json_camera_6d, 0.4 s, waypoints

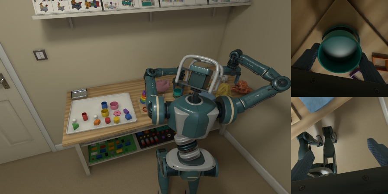R 590 -106 1191, 1 81 59, 100 -1 -1, 110. L 294 -51 1495, 1 81 59, 66 43 -61, 79. Base. Camera 909, -1 -81 -59
{"right": {"position": [0.590, -0.106, 1.191], "rotation": [0.004, -0.587, 0.809, 1.000, -0.007, -0.010], "gripper": 0.110}, "left": {"position": [0.294, -0.051, 1.495], "rotation": [0.749, -0.396, 0.531, 0.663, 0.435, -0.610], "gripper": 0.079}, "base": [0.000, 0.000, 0.000]}

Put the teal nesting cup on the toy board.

{"right": {"position": [0.591, -0.106, 1.191], "rotation": [0.004, -0.587, 0.809, 1.000, -0.007, -0.010], "gripper": 0.110}, "left": {"position": [0.296, -0.042, 1.502], "rotation": [0.749, -0.398, 0.530, 0.663, 0.432, -0.611], "gripper": 0.074}, "base": [-0.001, 0.001, 0.000]}
